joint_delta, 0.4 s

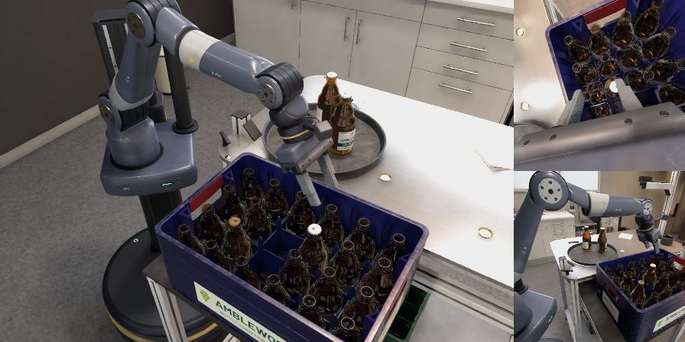R joints -41 42 52 0 57 0, 557 439 1128, 37 32 -87, 66 -75 0, 54. Torso joints 530. Camera 1130 236 1683, -76 10 -64, 16 99 -3

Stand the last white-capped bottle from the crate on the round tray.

R524532517501447492500
